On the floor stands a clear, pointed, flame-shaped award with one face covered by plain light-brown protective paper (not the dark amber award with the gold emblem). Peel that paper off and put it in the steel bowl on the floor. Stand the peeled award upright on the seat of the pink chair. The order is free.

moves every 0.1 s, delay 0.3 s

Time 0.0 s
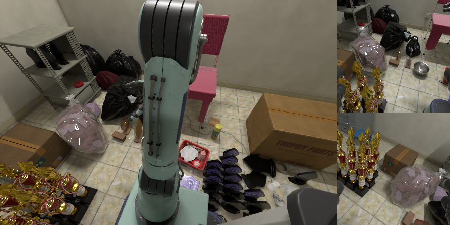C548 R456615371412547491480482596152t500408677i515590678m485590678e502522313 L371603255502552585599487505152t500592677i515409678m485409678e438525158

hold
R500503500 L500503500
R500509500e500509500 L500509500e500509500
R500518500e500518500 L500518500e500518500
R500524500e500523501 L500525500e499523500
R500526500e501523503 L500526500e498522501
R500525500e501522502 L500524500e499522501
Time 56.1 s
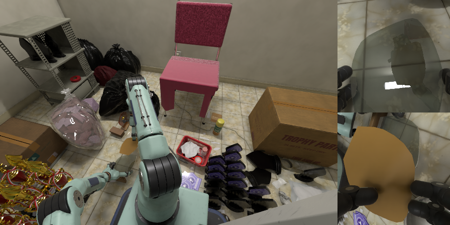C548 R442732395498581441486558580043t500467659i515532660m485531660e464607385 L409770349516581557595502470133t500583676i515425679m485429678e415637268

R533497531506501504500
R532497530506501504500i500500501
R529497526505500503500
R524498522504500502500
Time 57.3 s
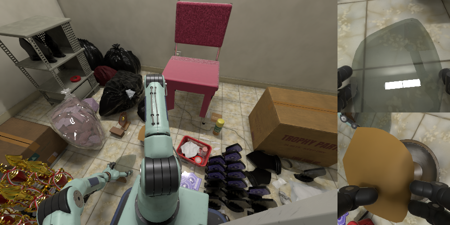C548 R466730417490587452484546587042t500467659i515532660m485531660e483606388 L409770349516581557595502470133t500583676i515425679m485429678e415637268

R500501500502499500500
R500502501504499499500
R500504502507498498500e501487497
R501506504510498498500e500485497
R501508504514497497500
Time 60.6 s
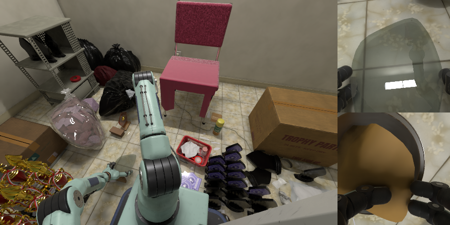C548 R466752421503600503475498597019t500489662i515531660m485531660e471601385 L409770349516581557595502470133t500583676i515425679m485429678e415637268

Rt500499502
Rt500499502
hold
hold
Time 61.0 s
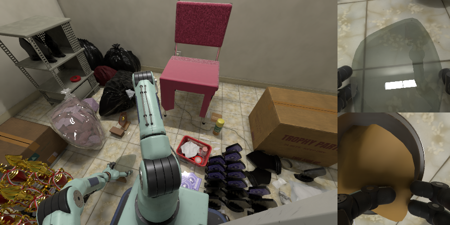C548 R466752421503600503475498597017t500491664i515531660m485531660e471601385 L409770349516581557595502470133t500583676i515425679m485429678e415637268

hold
hold
Rt500521490
Rt500522488
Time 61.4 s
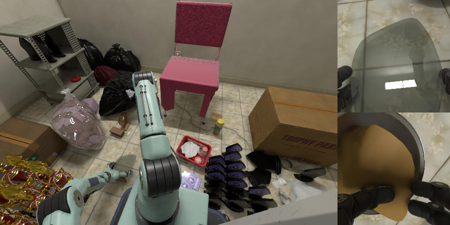C548 R466752421503600503475498597018t500490665i515531660m485531660e471601385 L409770349516581557595502470133t500583676i515425679m485429678e415637268

Rt500520488
Rt500510492
hold
hold
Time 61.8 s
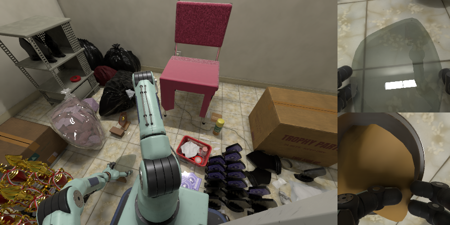C548 R466752421503600503475498597000t500509657i515531660m485531660e471601385 L409770349516581557595502470133t500583676i515425679m485429678e415637268

Rt500501500
Rt500500501
hold
hold
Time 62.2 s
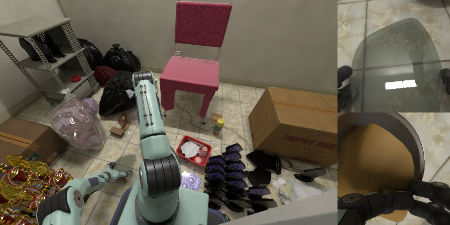C548 R466752421503600503475498597000t500515652i515532660m485531660e471601385 L409770349516581557595502470133t500583676i515425679m485429678e415637268

Rt500484513
Rt500484511
Rt500484509
Rt500486504
Rt500489500
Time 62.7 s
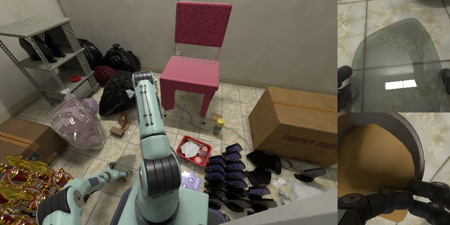C548 R466752421503600503475498597005t500504661i515531660m485531660e471601385 L409770349516581557595502470133t500583676i515425679m485429678e415637268

Rt500489500
Rt500487502
Rt500489503
hold
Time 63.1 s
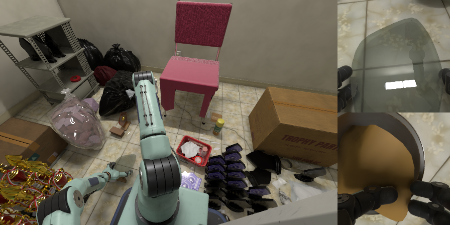C548 R466752421503600503475498597019t500490663i515531660m485531660e471601385 L409770349516581557595502470133t500583676i515425679m485429678e415637268

hold
Rt500499500
Rt500501500
Rt500501499
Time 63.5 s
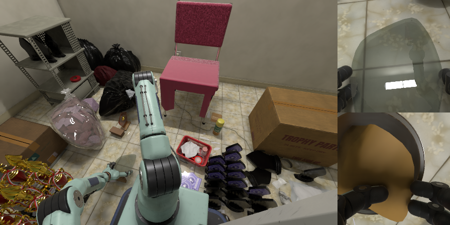C548 R466752421503600503475498597030t500479666i515531660m485531660e471601385 L409770349516581557595502470133t500583676i515425679m485429678e415637268

Ri500492503
hold
Ri500493503
Ri500496502
hold
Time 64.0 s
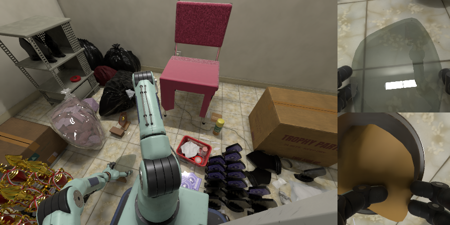C548 R466752421503600503475498597027t500480665i515529661m485531660e471601385 L409770349516581557595502470133t500583676i515425679m485429678e415637268

hold
Ri500499500
hold
hold
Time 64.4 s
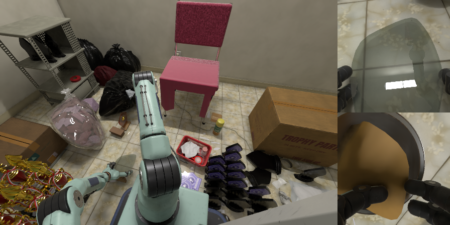C548 R466752421503600503475498597025t500480665i515523664m485531660e471601385 L409770349516581557595502470133t500583676i515425679m485429678e415637268

hold
Rt500482504
Rt500470509
Rt500470508
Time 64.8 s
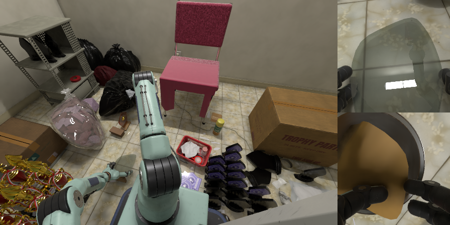C548 R466752421503600503475498597024t500480665i515523664m485531660e471601385 L409770349516581557595502470133t500583676i515425679m485429678e415637268

Rt500470505
Rt500474502
Rt500479501
hold
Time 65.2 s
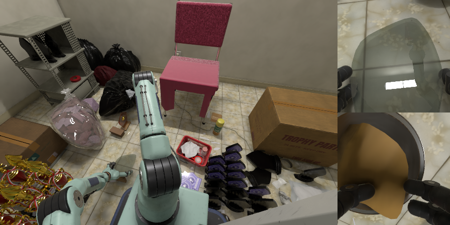C548 R466752421503600503475498597057t500448674i515523664m485531660e471601385 L409770349516581557595502470133t500583676i515425679m485429678e415637268

Rt500494500i500499500
Rt500495501i500497501
Rt500494501i500496501
Rt500495501i500495501
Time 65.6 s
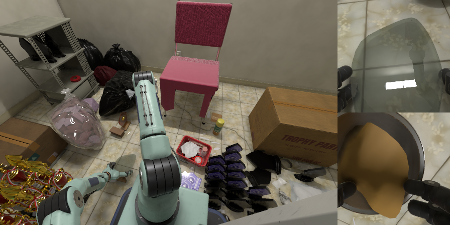C548 R466752421503600503475498597077t500427675i515523664m485531660e471601385 L409770349516581557595502470133t500583676i515425679m485429678e415637268

Ri500495501
Ri500495501
Ri500496501
Ri500496501
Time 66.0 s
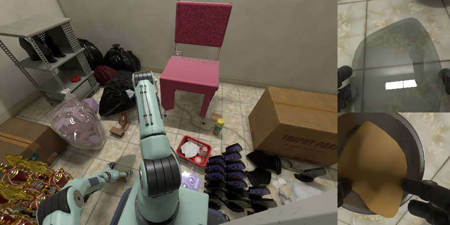C548 R466752421503600503475498597082t500421677i515519665m485531660e471601385 L409770349516581557595502470133t500583676i515425679m485429678e415637268

Ri500498501
hold
hold
hold
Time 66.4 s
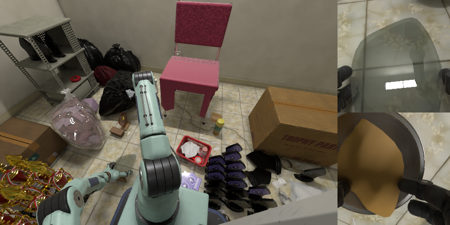C548 R466752421503600503475498597080t500420677i515514667m485531660e471601385 L409770349516581557595502470133t500583676i515425679m485429678e415637268

Ri500512505
Ri500518506
Ri500519506
Ri500517504
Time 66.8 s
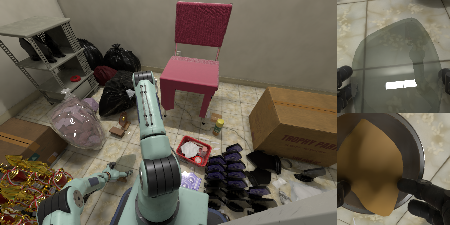C548 R466752421503600503475498597080t500420677i515514667m485531660e471601385 L409770349516581557595502470133t500583676i515425679m485429678e415637268

Ri500506502
Ri500495499
Ri500493499
Rt500498500i500496499
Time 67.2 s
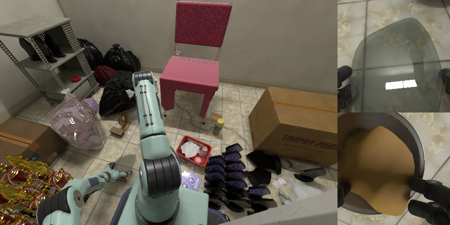C548 R466752421503600503475498597091t500420677i515536675m485531660e471601385 L409770349516581557595502470133t500583676i515425679m485429678e415637268

Rt500497500
Rt500497500
Rt500498500
hold
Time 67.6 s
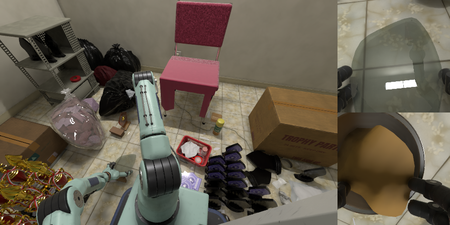C548 R466752421503600503475498597089t500419677i515530674m485531660e471601385 L409770349516581557595502470133t500582676i515425679m485429678e415637268

hold
R500500500501500500500
R500499499503501500500
R500499498506502501500
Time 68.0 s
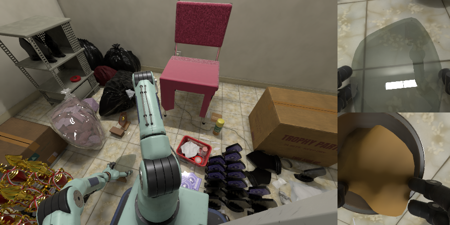C548 R466752421503600503475498597092t500416677i515531674m485531660e471601385 L409770349516581557595502470133t500582676i515425679m485430678e415637268

R500499498508503502500
R499499497510504502500
R499499497511505502500
R499500497512505502500
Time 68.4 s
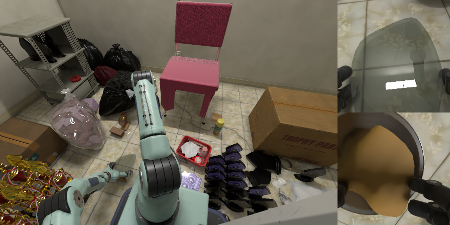C548 R466752420501599510477491597092t500416677i515531674m485531660e470599385 L409770349516581557595502470133t500582676i515425679m485430678e415637268

R499501497513504502500i500499500
R498503496513504502500
R499505496513504502500
R499506497511504501500
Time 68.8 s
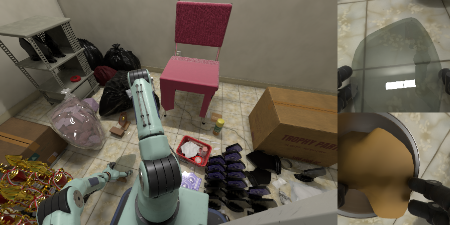C548 R466752420500597524484476596092t500416677i515531674m485531660e465598383 L409770349516581557595502470132t500582676i515425679m485430678e415637268

R499505498510503501500
R499503499507502501500 Li500524503m500525502
R500502498505501500500
hold
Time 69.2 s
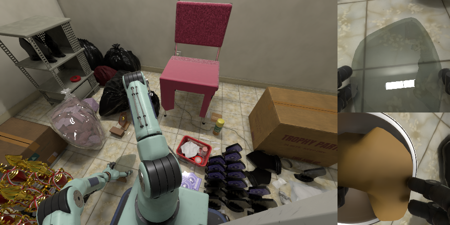C548 R465752421499591542489458590092t500416677i515530674m485531660e459601385 L409769351515581557596502471132t500582676i515425679m485430678e416636270

hold
hold
R500501500
hold
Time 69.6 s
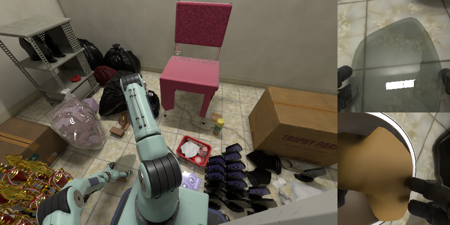C548 R465754419499589546491454588092t500416677i515530674m485531660e458604382 L409770349516581557595502470132t500582676i515425679m485430678e415637268

hold
hold
Rt500513500
Rt500527504
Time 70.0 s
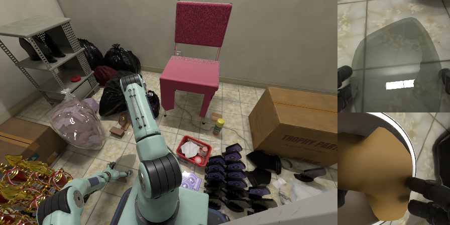C548 R465754419500589546491454588092t500416677i515530674m485531660e458604382 L409770349516581557595502470132t500582676i515425679m485430678e415637268

Rt500531504
Rt500530501
Rt500526498
Rt500519497
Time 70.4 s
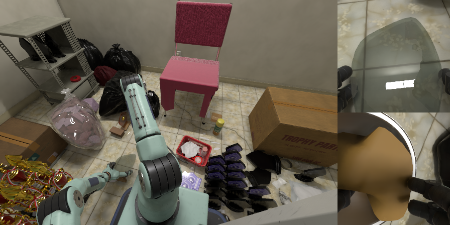C548 R465754419500589546491454588069t500439680i515530674m485531660e458604382 L409770349516581557595502470132t500582676i515425679m485430678e415637268

Rt500512497
Ri500499500
hold
hold
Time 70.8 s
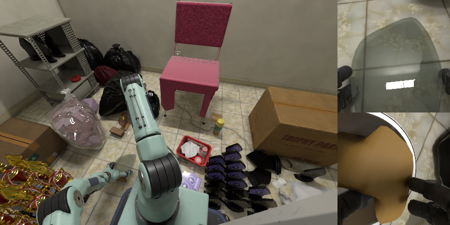C548 R465754419500589546491454588042t500466677i515530674m485531660e458604382 L409770349516581557595502470132t500582676i515425679m485430678e415637268

hold
R501499500
R502497499
R503494497
